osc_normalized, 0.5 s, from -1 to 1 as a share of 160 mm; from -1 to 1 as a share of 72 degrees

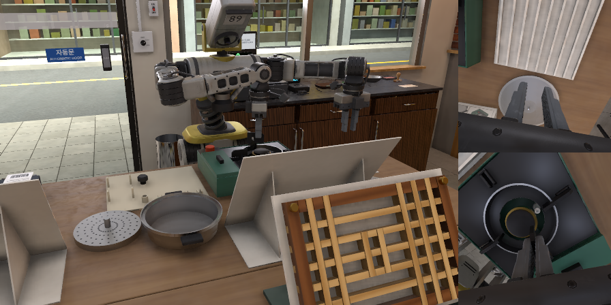R 348 31 159, -1 -1 -100, 93 -38 -1, 5. L 432 334 174, -1 0 -100, 1 100 0, 24. Base. Camera 1477 -443 564, -89 29 -36, 31 95 -1

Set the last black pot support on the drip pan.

[-0.088, 0.540, -0.015, 0.003, -0.005, 0.244, 0.92, 0.000, 0.000, 0.000, 0.000, 0.000, 0.000, 0.57, 0.000, 0.000, 0.000]
